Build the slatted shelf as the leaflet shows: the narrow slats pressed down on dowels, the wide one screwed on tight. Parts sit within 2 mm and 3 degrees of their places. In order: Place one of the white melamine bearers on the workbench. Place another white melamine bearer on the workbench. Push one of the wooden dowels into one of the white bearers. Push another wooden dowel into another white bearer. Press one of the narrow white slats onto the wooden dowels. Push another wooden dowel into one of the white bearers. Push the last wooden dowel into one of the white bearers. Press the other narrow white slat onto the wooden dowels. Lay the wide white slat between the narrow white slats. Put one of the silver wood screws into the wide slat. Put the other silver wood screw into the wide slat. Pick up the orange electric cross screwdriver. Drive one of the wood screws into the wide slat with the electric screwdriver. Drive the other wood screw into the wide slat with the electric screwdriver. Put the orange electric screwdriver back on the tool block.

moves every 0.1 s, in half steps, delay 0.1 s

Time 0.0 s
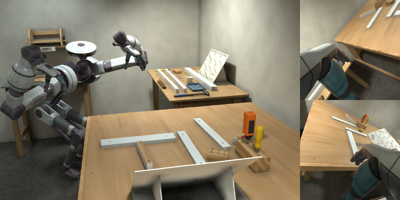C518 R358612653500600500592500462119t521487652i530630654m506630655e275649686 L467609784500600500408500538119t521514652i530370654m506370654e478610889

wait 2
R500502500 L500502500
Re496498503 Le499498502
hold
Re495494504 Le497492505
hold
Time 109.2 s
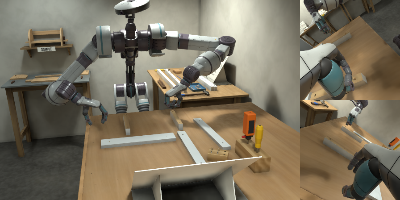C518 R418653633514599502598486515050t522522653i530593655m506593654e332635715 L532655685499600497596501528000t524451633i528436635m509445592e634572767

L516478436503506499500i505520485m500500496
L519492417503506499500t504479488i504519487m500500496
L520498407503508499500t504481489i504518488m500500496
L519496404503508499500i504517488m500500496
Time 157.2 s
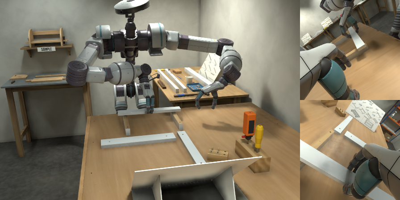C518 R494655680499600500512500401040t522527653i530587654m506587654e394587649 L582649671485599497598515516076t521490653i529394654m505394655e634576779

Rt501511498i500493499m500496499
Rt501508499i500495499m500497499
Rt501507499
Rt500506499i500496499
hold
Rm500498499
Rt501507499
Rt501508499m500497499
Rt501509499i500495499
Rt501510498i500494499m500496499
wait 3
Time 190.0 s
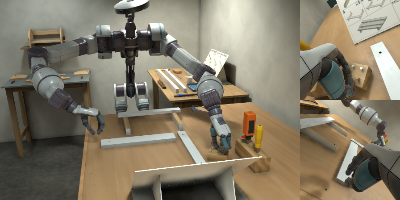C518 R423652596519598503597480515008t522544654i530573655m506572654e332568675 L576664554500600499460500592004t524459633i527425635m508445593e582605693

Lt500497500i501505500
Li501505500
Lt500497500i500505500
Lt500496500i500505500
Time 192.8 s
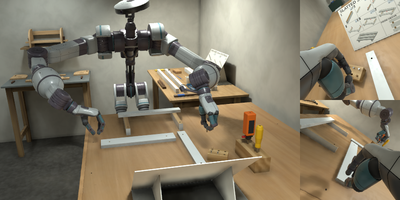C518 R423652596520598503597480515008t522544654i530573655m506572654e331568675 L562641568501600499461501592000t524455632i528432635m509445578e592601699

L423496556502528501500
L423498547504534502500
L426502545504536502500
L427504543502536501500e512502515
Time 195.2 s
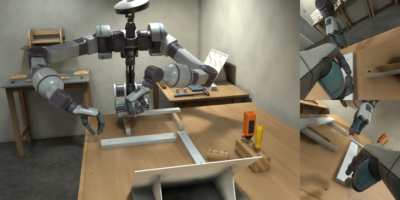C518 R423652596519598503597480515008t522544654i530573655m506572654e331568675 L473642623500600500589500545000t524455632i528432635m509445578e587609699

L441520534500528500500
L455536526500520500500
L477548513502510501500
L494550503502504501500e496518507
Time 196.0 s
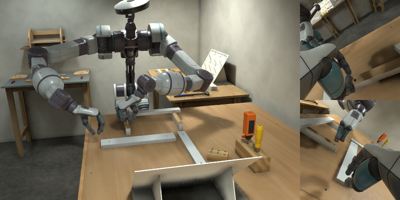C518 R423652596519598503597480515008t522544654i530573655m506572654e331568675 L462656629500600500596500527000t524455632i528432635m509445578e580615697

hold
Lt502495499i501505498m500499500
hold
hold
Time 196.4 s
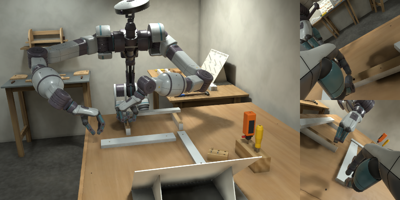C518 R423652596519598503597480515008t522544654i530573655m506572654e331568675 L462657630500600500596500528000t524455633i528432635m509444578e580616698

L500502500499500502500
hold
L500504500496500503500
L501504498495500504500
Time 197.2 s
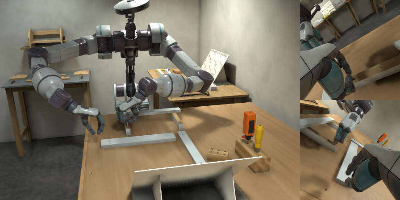C518 R423652596519598503597480515008t522544654i530573655m506572654e331568675 L462658629496600497596504527000t525455633i528432635m508444578e581618700

L500500500
hold
hold
L500502500
L501504503
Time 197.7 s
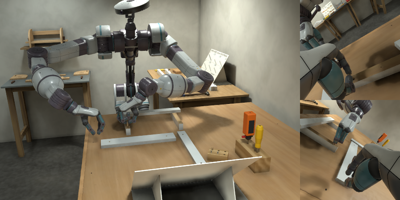C518 R423652596519598503597480515008t522544654i530573655m506572654e331568675 L462658629496600497596505527000t525455633i528432635m508444578e581618700

L501504503
L499504502
L500506500
L500508500
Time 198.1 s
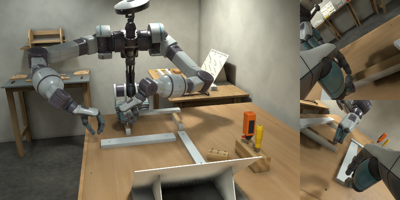C518 R423652596519598503597480515008t522544654i530573655m506572654e331568675 L462659630496600497596505527000t525455633i528432635m508444578e581619701

L500506500
L500508500
L500510500
L499512502
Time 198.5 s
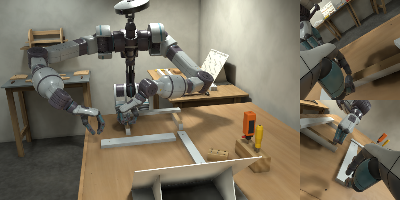C518 R423652596519598503597480515008t522544654i530573655m506572654e331568675 L462660629496600497596505527000t525455633i528432635m508444578e581619701

hold
L501510503500500500500
L502508501
hold
Lt501497499i500504498
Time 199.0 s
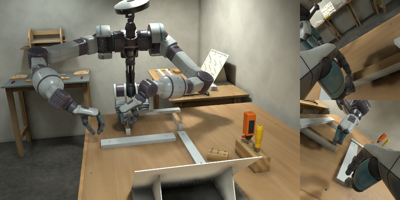C518 R423652596519598503597480515008t522544654i530573655m506572654e331568675 L462661630495600497596505527000t524455633i528432635m508444578e581620701

Lt500499500i500501500
L500506500t500501500i500499500
L500504500
L500500500t500501500i500499500
L499492502t500501500i500499500
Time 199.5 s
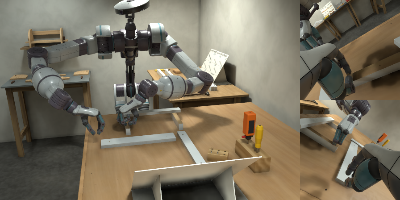C518 R423652596519598503597480515008t522544654i530573655m506572654e331568675 L462661630495600497596505527000t524456633i528431635m508444578e581620701

L499484502t500503500i500497500
L499478502t500505500i499493500m500501504
L499480502t500504500i499494500m500502509
L498484499t500501500m500502509
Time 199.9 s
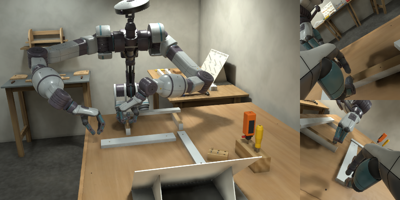C518 R423652596519598503597480515008t522544654i530573655m506572654e331568675 L462658630496600497596505528004t524460633i527426635m508445581e581619701

L498490499m500501509
L498494499m500500506
hold
hold
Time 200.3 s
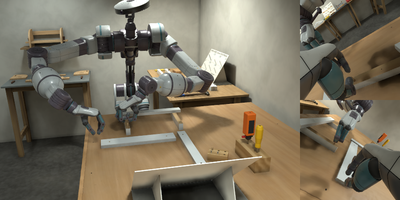C518 R423652596519598503597480515008t522544654i530573655m506572654e331568675 L462656630495600497596505527005t524460633i527424635m508446591e581618700

hold
Lt500497500i500503500m500500501
Lt500495500i500505500
hold
Lt500497500i500505500
Lt500497500i501505500
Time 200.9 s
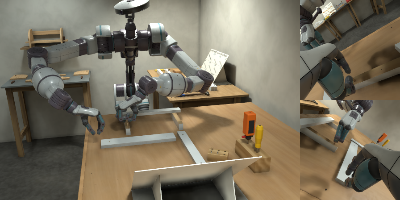C518 R423652596519598503597480515008t522544654i530573655m506572654e331568675 L462656630496600497596505527000t524456633i527428635m509446593e581618700

Li501505500
Lt500497500i501504500
Lt500496500i500503500
hold
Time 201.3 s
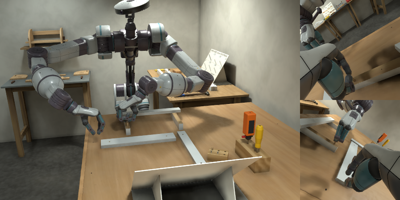C518 R423652596519598503597480515008t522544654i530573655m506572654e331568675 L462656630496600497596505527000t524453633i528433635m509446593e581618700

Lt500496500
L500504500t501495498i501506497m500500499
L500508500t502488493i503514492m500500496
L502514501t504480487i505521486
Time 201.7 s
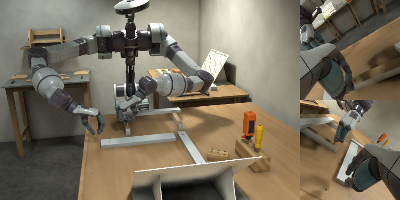C518 R423652596519598503597480515008t522544654i530573655m506572654e331568675 L462657630496600497596505527000t524450633i528435636m509446592e581618700

L500514500t504478485i505522484m500500496
L500516500t503480488i504518487m500500496
L500520500i504517488m500500496
L501524498t504478487i504519487m500500496
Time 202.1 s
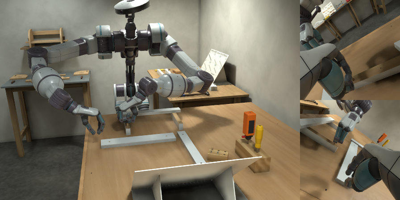C518 R423652596519598503597480516008t522544654i530573655m506572654e331568675 L462658630495600497596505527000t524450632i528437634m509446587e581619701

L501526498t504478486i504520486m500500496
L504526497m500500496
L504530497m500500496
L502534496m500499497
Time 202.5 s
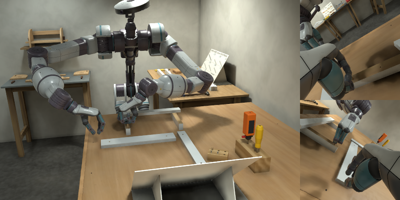C518 R423652597519598503597480516008t522544654i530573655m506572654e331568675 L462659630495600496596506527000t524450632i529437634m509446582e581619701

L502536496t504478487
R500502496 L502538496m500499499
L502542496m500499499e502508505
L502544496
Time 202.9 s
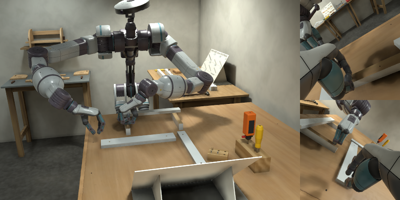C518 R423652597519598503597480516008t522544654i530573655m506572654e331568675 L462661630495600496596506527000t524450632i529437633m509445579e581620701

L502546496
L502548496
Li504520488
hold
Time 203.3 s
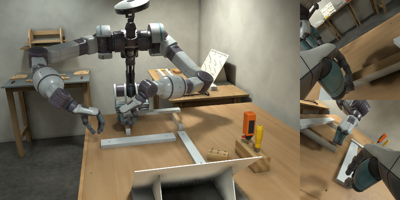C518 R423652597519598503597480516008t522544654i530573655m506572654e331568675 L462662630495600496596506527000t524450631i529437633m509444579e581620701

hold
L501534498t504480490i504517490m500500501
L503524499t502492496i501504496m500501506
L503514499t501507501i499490501m500500508
L503504499t501512502i498485502m500501508
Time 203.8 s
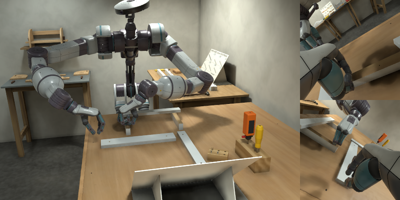C518 R423652596519598503597480515008t522544654i530573655m506572654e331569675 L462662630496600497596505527000t524450631i528436632m509445582e581620701

L500490500t500512503m500500508
L501478503t500512504m500501506
L500466500t499505502m500500504
L501456498t500501500
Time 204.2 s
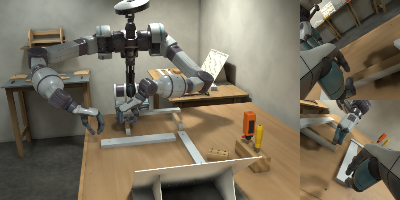C518 R423652596519598503597480515008t522544654i530573655m506572654e331568675 L462659630496600497596505528009t524463633i526422635m509446592e581619701

L499444497m500500501
L506438497500496500500
L524444485500486500500
L544456473500476500500
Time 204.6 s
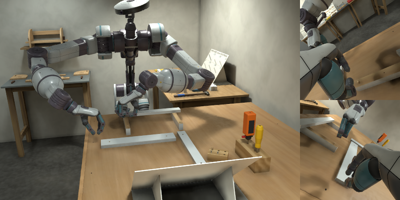C518 R423652596519598503597480515008t522544654i530573655m506572654e331568675 L463647629496600496595505530009t524463633i526421635m509446593e582615699

L555474466502470501500
L557492460502466501500e529486518
L559500457502462501500
L559502457501462498500
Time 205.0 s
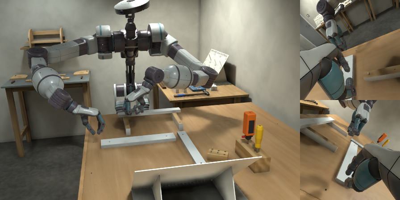C518 R423652596519598503597480516008t522544654i530573655m506572654e331568675 L474642622496600496586505550008t524463633i526421635m509446593e588611701

L560502459501462498500
L562498460500464500500
L562498460500464500500
L563498459500464500500
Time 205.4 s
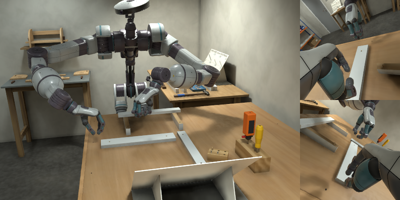C518 R423652596519598503597480515008t522544654i530573655m506572654e331568675 L487642613497600497570505572008t524463633i526421635m509446593e592610705

L558500458500462500500
L558500458501462498500
L558500458499464497500
L558500458499464497500
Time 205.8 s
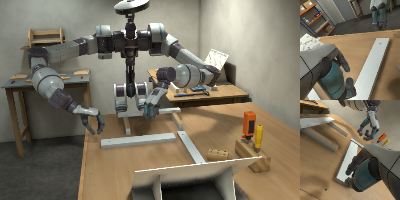C518 R423652596519598503597480515008t522544654i530573655m506572654e331568675 L499642604497600497548504588008t524463633i526421635m509446593e594610707

L560502459500462500500e504494500
L561500458500462500500
L561498458500464500500
L560498459501464498500
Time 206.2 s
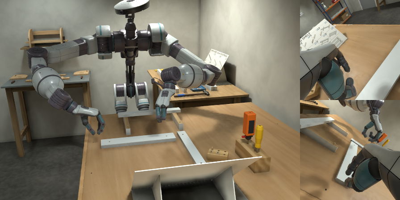C518 R423652596519598503597480515008t522544654i530573655m506572654e331568675 L512642595498600497523503597008t524463633i526421635m509446593e595609707

L561496458501464498500
L561494458499462497500
L561496458499462497500
L558498458501464498500
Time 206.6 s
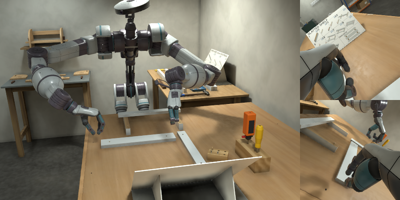C518 R423652596519598503597480515008t522544654i530573655m506572654e331568675 L525641587499600497496503600008t524463633i526421635m509446593e594609705

L560498459501464498500
L561498462501464498500e489488483
L564498461501462498500
L562496460501462498500
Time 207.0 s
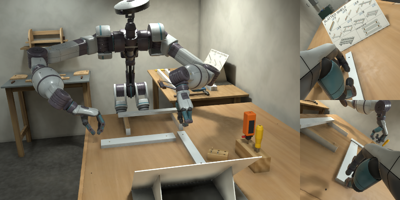C518 R423652596519598503597480515008t522544654i530573655m506572654e331568675 L538640578499600499470501596008t524462633i526421635m509446593e591608702

L560500459501464498500
L561498458501464498500
L559498457501464498500
L558500458499464497500
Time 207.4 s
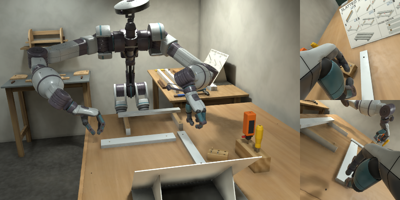C518 R423652596519598503597480515008t522544654i530573655m506572654e331568675 L551640570499600500446500584008t524462633i526421635m509446593e587606697

L560504459499462497500e470480466
L560504459501462498500
L555516461501466498500
L546534468501472498500
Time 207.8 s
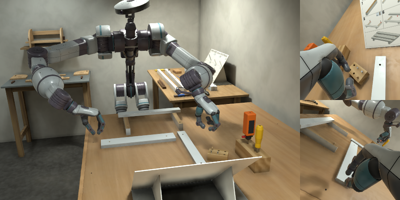C518 R423652596519598503597480515008t522544654i530573655m506572654e331568675 L564640561499600500426499567008t524462633i526421635m509446593e580601690

L531554480499482497500
L516562491499492497500
L504560497
L499546502498500499500
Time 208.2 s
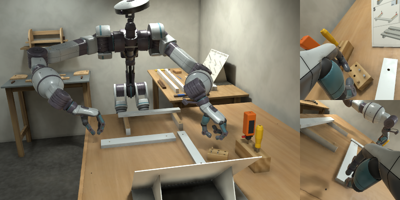C518 R423652596519598503597480515008t522544654i530573655m506572654e331568675 L570651558500600501418499558008t524462633i526421635m509446593e574602686

L496532503
L498522504
L500512500
L500504500
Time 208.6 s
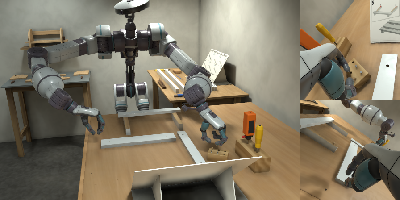C518 R423652596519598503597480515008t522544654i530573655m506572654e331568675 L570657558500600500418500558008t524462633i526421635m509446593e573606687

hold
hold
L499512497
L498522495e496500495
L497528496
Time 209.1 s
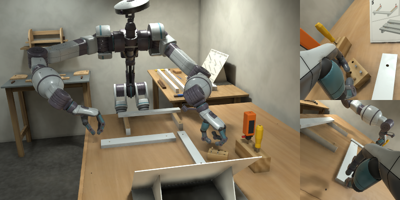C518 R423652596519598503597480515008t522544654i530573655m506572654e331568675 L570658558500600500418500558008t524462633i526421635m509446593e573606687

L497522496
L497518501
L501512503
L502506501
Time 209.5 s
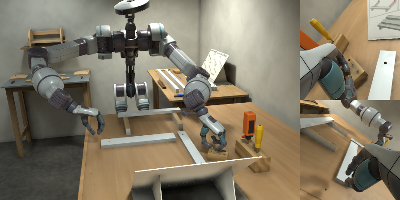C518 R423652596519598503597480515008t522544654i530573655m506572654e331568675 L569663557500600500418500558008t524462633i526421635m509446593e571607686

hold
hold
hold
Lt500499500i500501500
Lt500495500i500504500
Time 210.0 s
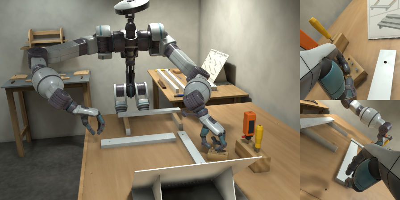C518 R423652596519598503597480515008t522544654i530573655m506572654e331568675 L569664557500600500418500558008t524462633i526421635m509446593e571608687

hold
Li501504500
Lt500497500i501504500
Li501504500
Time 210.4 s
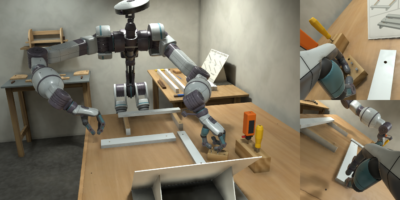C518 R423652596519598503597480515008t522544654i530573655m506572654e331568675 L569664557500600500418500558002t524458633i527426635m509446593e571608687

Lt500497500i500504500
Lt500497500i500504500
Lt500496500i500504500
Lt500501500i499500500
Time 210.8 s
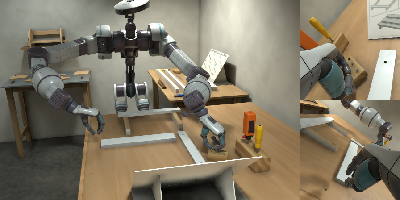C518 R423652596519598503597480515008t522544654i530573655m506572654e331568675 L569664557500600500418500558000t524455633i527430635m509446593e571608687

Lt500499499i500501499m500500499
Lt501497498i501503498m500501496
Lt501495497i501504497
Li501504498m500500496
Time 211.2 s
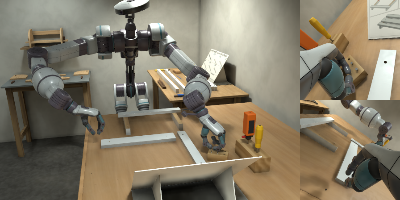C518 R423652596519598503597480515008t522544654i530573655m506572654e331568675 L569664557500600500418500558000t524455633i528431635m509446590e571608687

Lt501495498i501504498m500500496
Lm500500496
Lm500500496
Lm500500496
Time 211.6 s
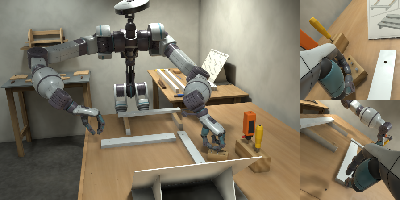C518 R423652596519598503597480515008t522544654i530573655m506572654e331568675 L569664557500600500418500558000t524454633i528431634m509446585e571608687

L500498500
L498494499m500500496
L498490499
L497488501
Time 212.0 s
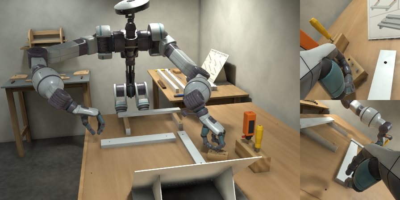C518 R423652596519598503597480515008t522544654i530573655m506572654e331568675 L569663557500600500418500558000t524454633i528431635m509446581e571607687

L500484500i500505498m500498498
L498482499
L499480497
L498480499
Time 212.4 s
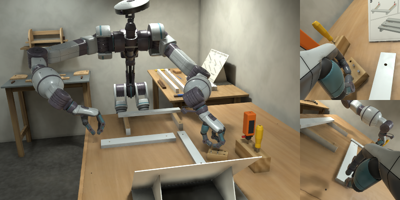C518 R423652596519598503597480515008t522544654i530573655m506572654e331568675 L569660557500600500418500558000t524454633i527431635m509444578e572606686

L497472501
L495466502
L492454502
L486446509
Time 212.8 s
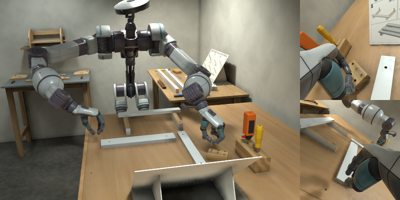C518 R423652596519598503597480515008t522544654i530573655m506572654e331568675 L568652557500600500418500558000t524454633i527431635m509444578e573604686

L475444521e518484505
L461452536
L448462556
L437474571502504501500
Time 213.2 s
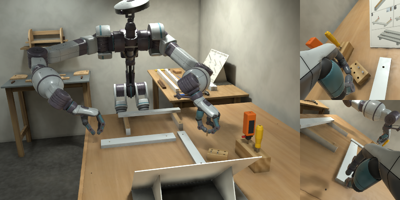C518 R423652596519598503597480515008t522544654i530573655m506572654e331568675 L562642563500600499418501558000t524454633i527431635m509444578e576602687

L444482576502514501500e539520537
L456488574503524499500
L474496561504530500500
L486502547504534502500
